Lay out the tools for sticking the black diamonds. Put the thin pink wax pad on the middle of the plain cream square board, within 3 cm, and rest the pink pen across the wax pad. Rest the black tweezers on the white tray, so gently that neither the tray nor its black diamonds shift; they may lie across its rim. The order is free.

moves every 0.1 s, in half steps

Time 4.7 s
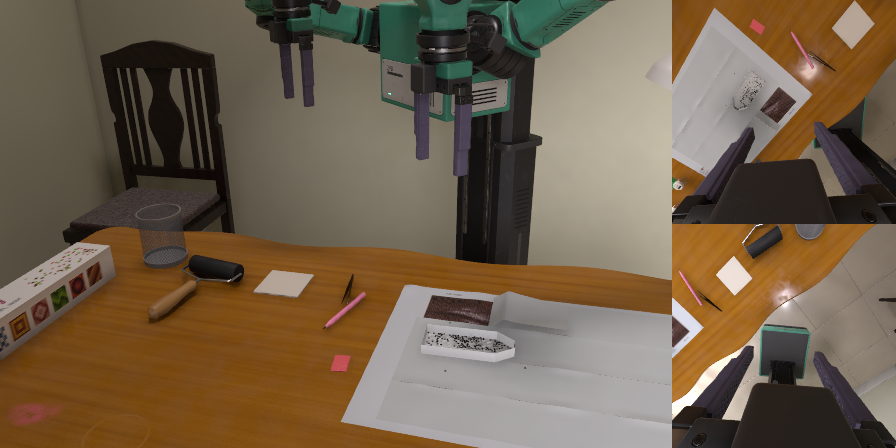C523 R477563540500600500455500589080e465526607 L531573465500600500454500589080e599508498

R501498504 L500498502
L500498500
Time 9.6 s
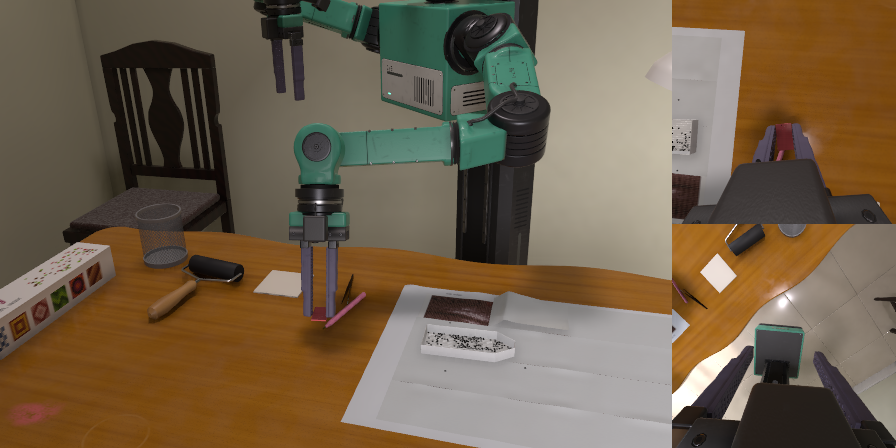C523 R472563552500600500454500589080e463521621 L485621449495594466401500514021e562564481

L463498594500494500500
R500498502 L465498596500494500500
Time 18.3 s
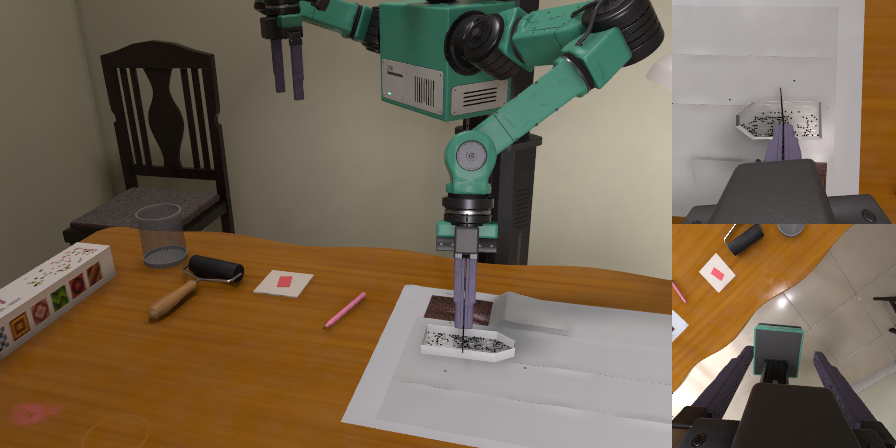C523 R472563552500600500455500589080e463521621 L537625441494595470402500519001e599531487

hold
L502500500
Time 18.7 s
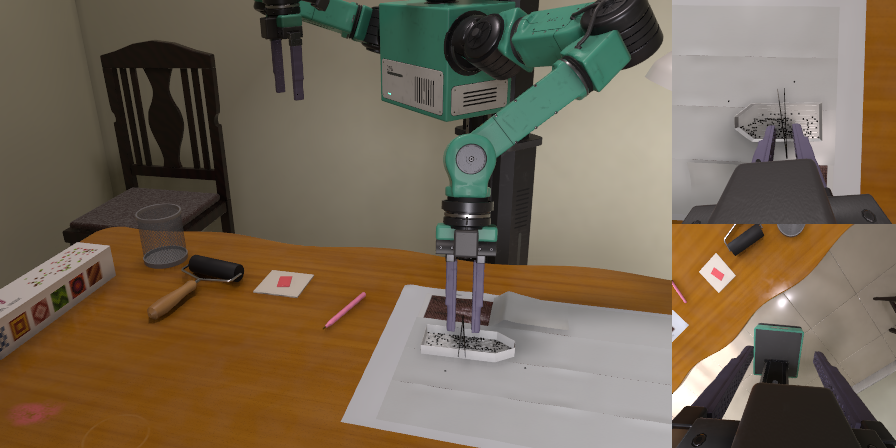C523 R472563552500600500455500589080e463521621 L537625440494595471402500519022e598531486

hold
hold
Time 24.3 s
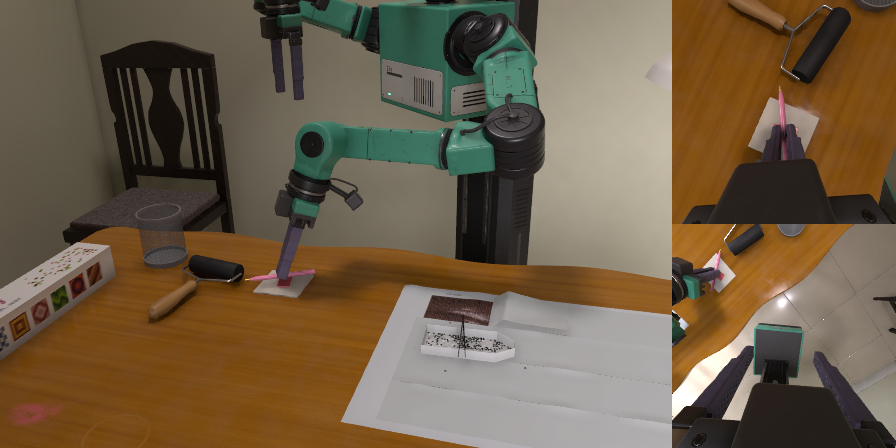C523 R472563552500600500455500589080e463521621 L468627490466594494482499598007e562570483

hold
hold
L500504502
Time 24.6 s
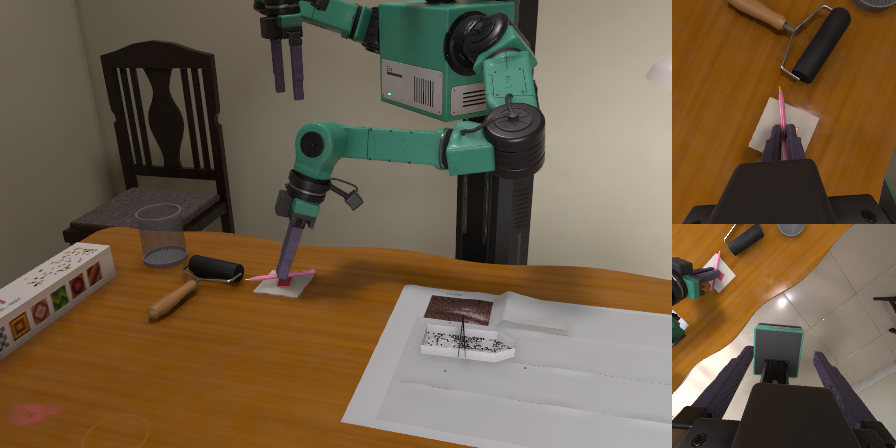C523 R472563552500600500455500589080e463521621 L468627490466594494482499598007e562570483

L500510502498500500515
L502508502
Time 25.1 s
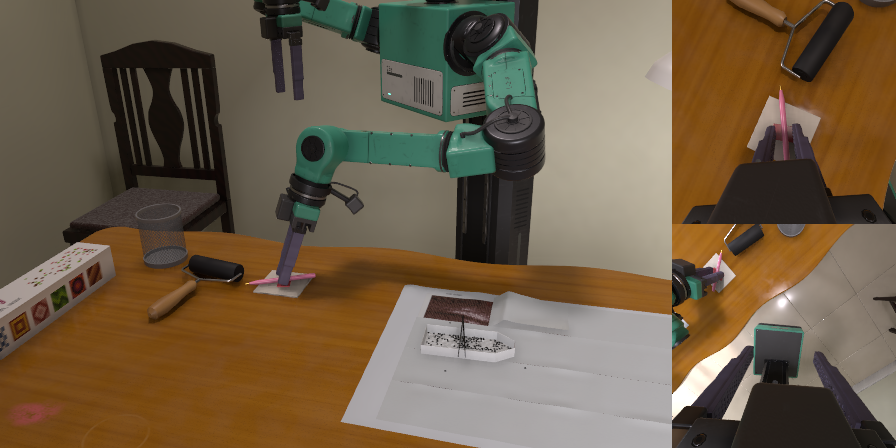C523 R472563552500600500455500589080e463521621 L468628490466594494482500598022e562570483

hold
L500480502500500500540
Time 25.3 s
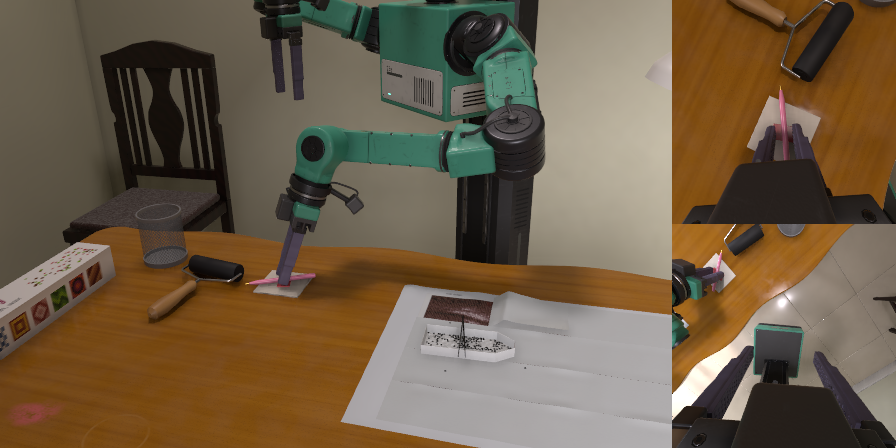C523 R472563552500600500455500589080e463521621 L468628490466594494482500598037e562570483

L502462502500500500540
L513444504500500500528
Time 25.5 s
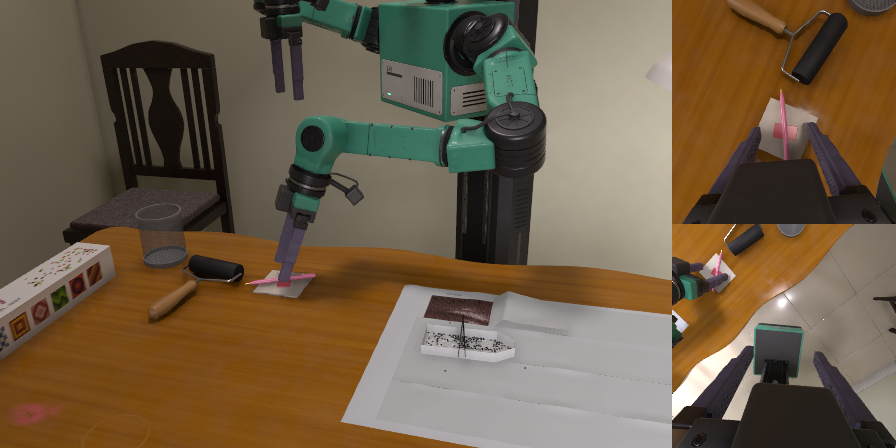C523 R472563552500600500455500589080e463521621 L468623490466594494482500598076e562569482

L522430506
L528424507
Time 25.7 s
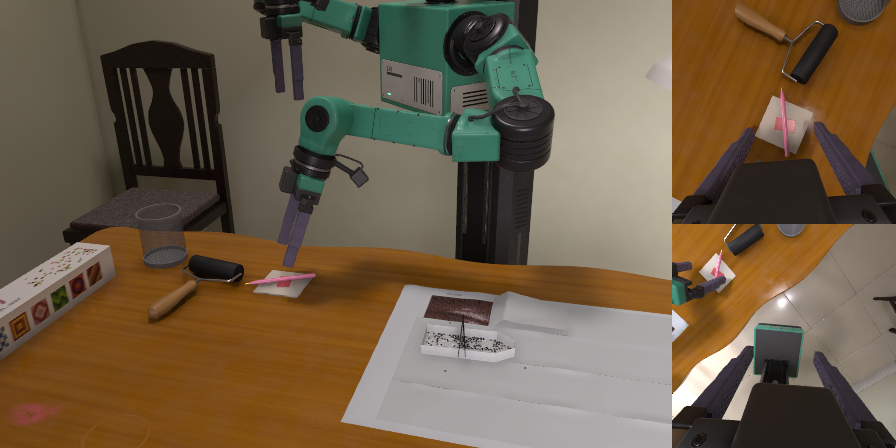C523 R472563552500600500455500589080e463521621 L471615490466594494482500598080e564566481

L534430506
L529446505
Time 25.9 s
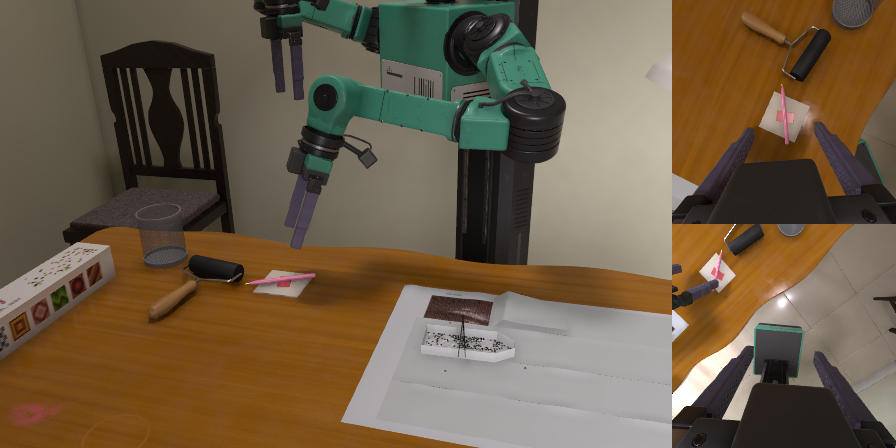C523 R472563552500600500455500589080e463521621 L474609491466594493482500598080e567563480

L522464506
L511482504
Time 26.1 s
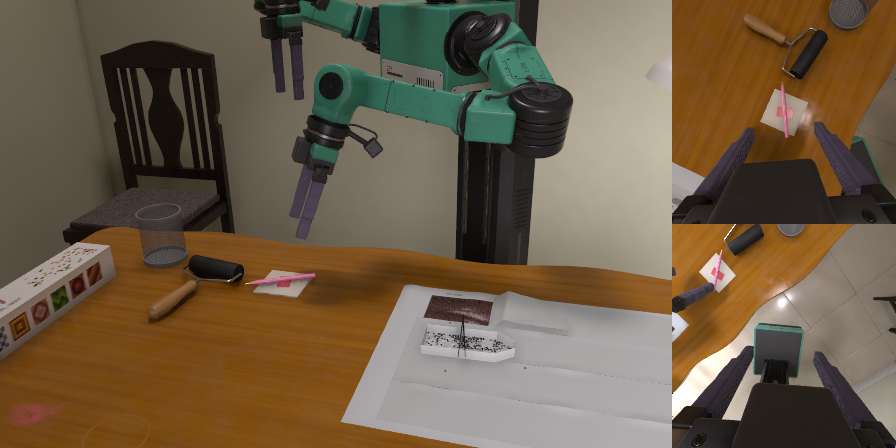C523 R472563552500600500455500589080e463521621 L477604491466594494482500598080e569561479

hold
hold
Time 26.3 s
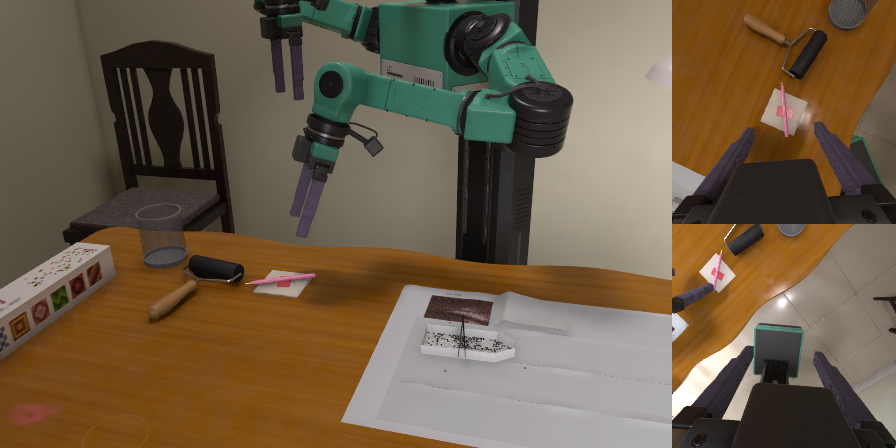C523 R472563552500600500455500589080e463521621 L477604491466594494482500598080e569561479

hold
hold
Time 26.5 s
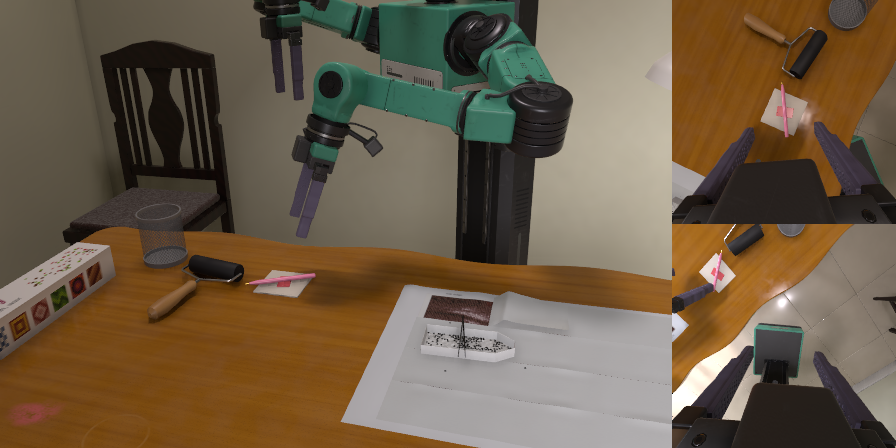C523 R472563552500600500455500589080e463521621 L476604491466594494482500598080e569561479

hold
hold
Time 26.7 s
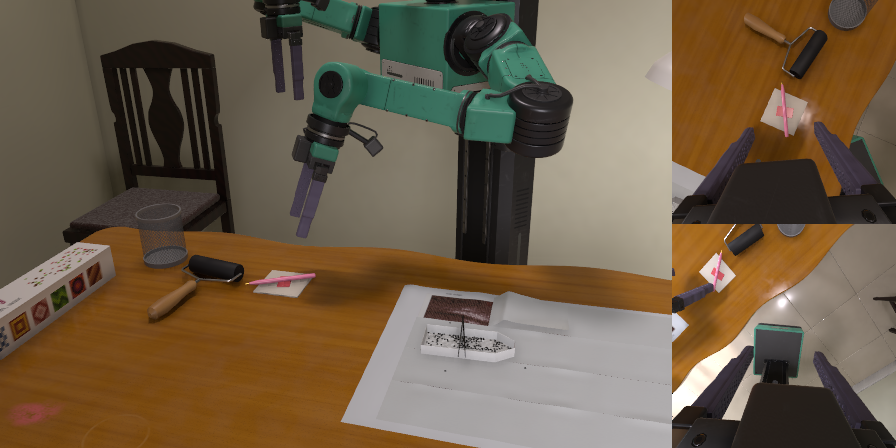C523 R472563552500600500455500589080e463521621 L477604491466594494482500598080e569561479

hold
hold
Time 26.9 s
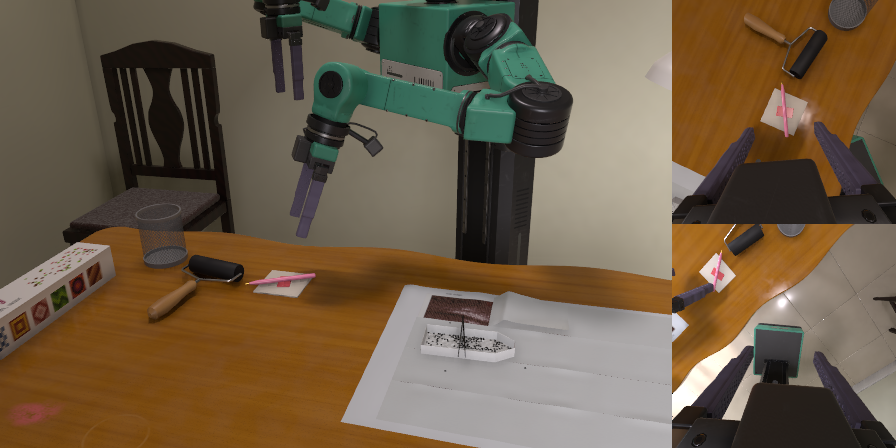C523 R472563552500600500455500589080e463521621 L477604491466594494482500598080e569561479

done
